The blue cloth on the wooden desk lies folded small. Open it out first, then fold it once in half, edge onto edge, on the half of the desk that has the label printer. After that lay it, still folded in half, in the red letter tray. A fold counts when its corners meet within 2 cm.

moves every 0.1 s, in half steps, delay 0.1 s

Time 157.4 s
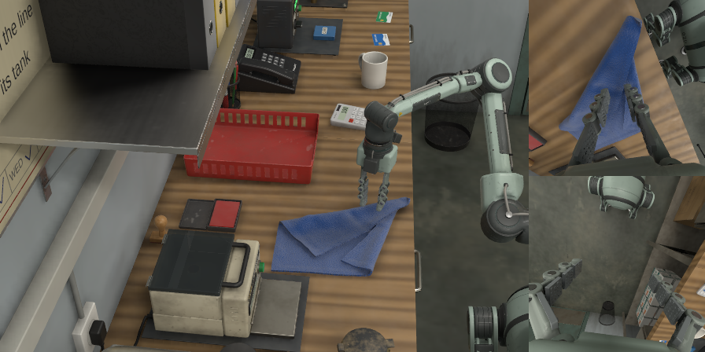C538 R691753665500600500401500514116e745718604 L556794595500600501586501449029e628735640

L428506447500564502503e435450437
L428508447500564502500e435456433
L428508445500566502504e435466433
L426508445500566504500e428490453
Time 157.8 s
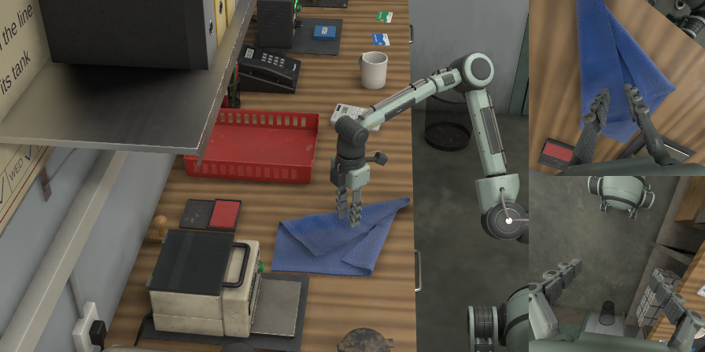C538 R691753665500600500401500514116e745718604 L540795583501600501552500414029e612723625

L428508447498562504500e423514474
L444506457498550502500e435520487
L459504468500536502500e454518492
L479500483500520504500e478512499
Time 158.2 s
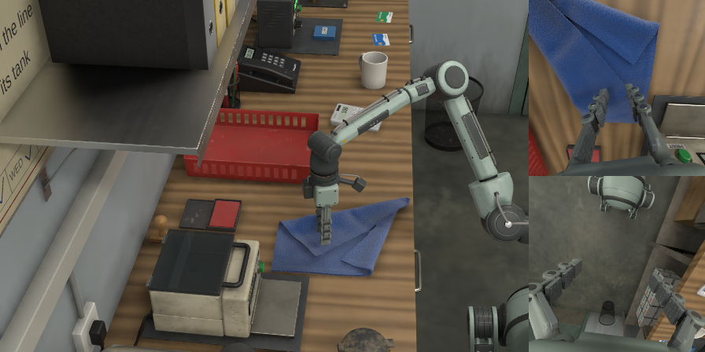C538 R691753665500600500401500514116e745718604 L525797572501600501508500400033e596724617

Le496504504
hold
hold
L498518498
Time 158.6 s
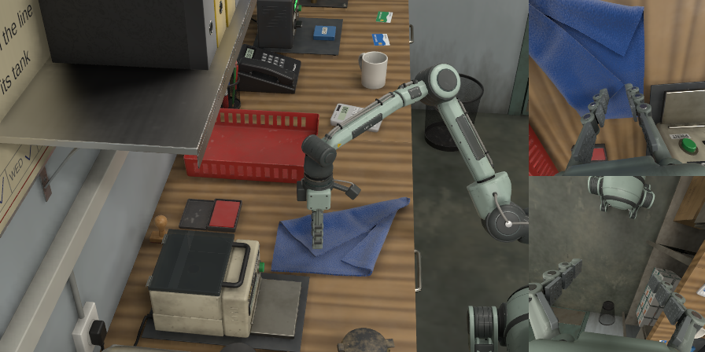C538 R691753665500600500401500514116e745718604 L523797570500600501499501400033e593725616

L498536496
L496544494
L496540494500500500492
L498524498e494502496
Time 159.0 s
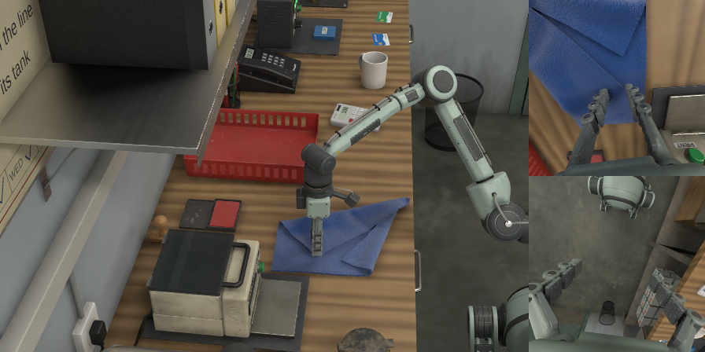C538 R691753665500600500401500514116e745718604 L522804569500600501499501400033e591727617

L500508500498500500484
L500500502
L500500502500500500478
L500502502
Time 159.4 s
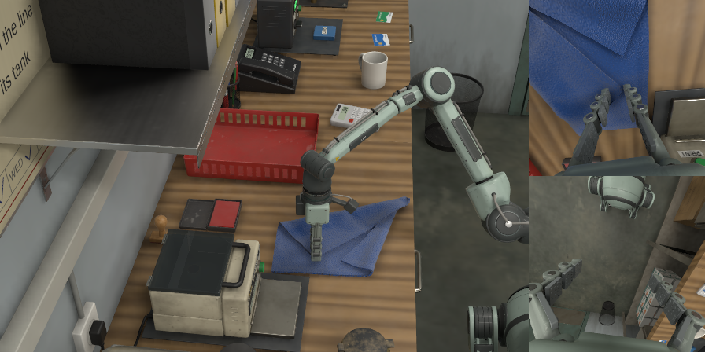C538 R691753665500600500401500514116e745718604 L522807569500600500499500400022e590728617

L500502502500500500495
L500502502
L500502502
L500502504
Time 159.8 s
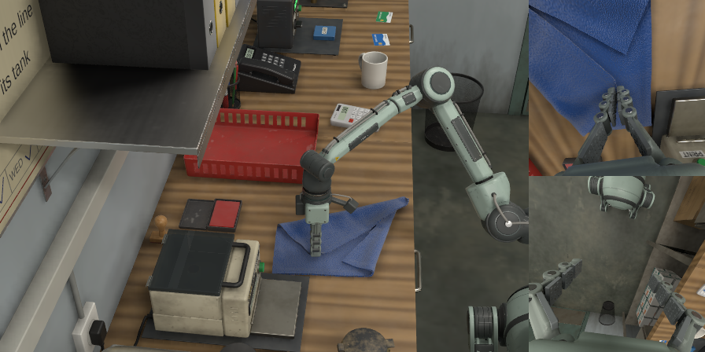C538 R691753665500600500401500514116e745718604 L522807569500600500499500400003e590728617

hold
hold
hold
L500492506500498500500
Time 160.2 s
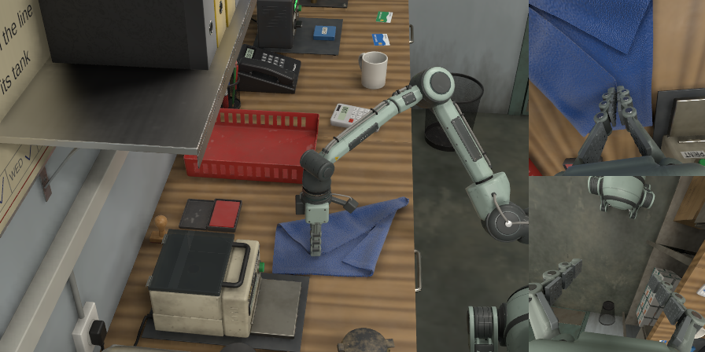C538 R691753665500600500401500514116e745718604 L522807570500600500499500400003e590728617

L497482514502494500500
L495468524502492500500
L492460534502488500500
L492456548502484500500e517502517
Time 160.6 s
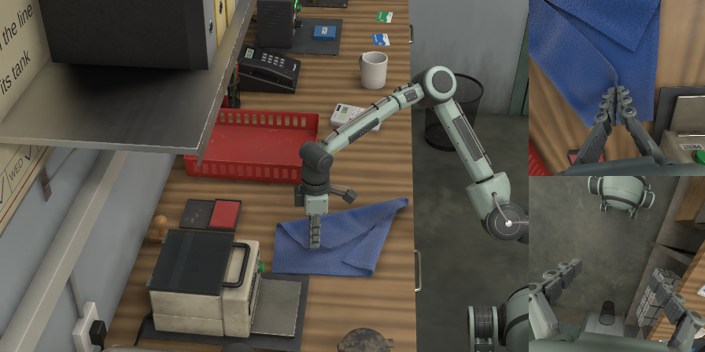C538 R691753665500600500401500514116e745718604 L521802574500600501504501400003e591728619

L489458560502480500500e517504519
L487460573504476500500e515510523
L484466581506474500500e511514525
L484476583506472500500e507518526
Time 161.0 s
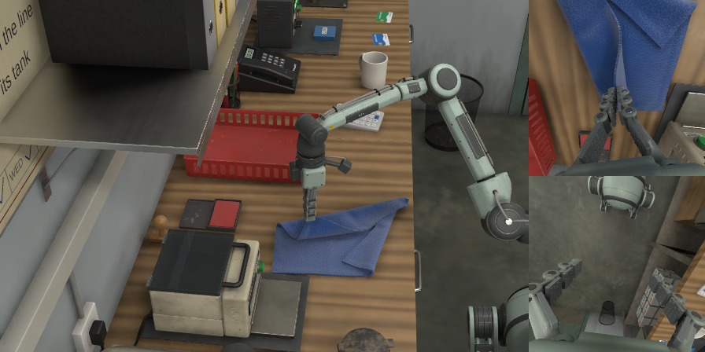C538 R691753665500600500401500514116e745718604 L519793588499600503520503402003e595729623

L484488585506470498500e505520526
L484506585506472498500e503524526
L484520583506472500500e503528528
L486528581506474500500e503530528
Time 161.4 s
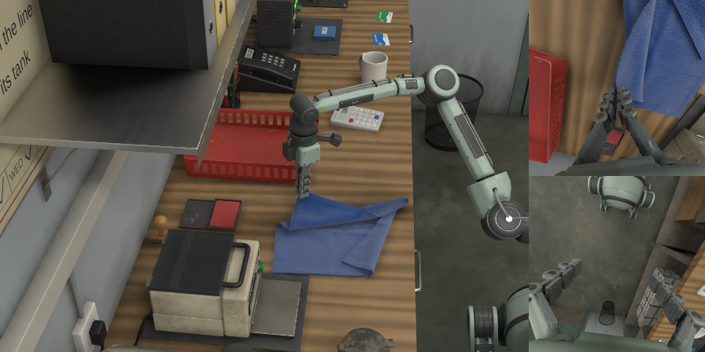C538 R691753665500600500401500515116e745718604 L515792607499600506541506409003e596734629

L487530575506476498500e501528524
L487534563504478498500e499526520
L490536552504482500500
L492534542504486500500
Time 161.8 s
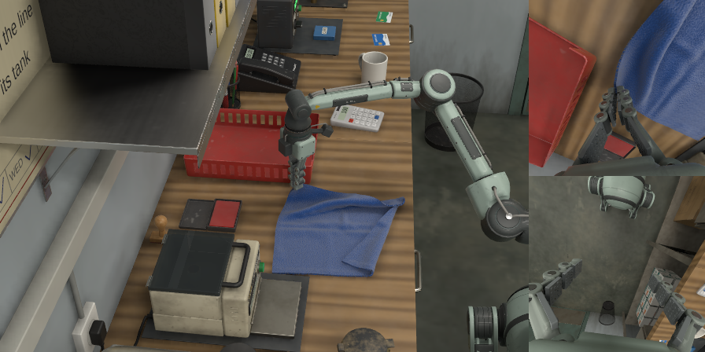C538 R691753665500600500401500514116e745718604 L512799623499600508557508418003e596741635

L494530534504488500500
L495524526502492500500
L497516516502494500500
L500508508
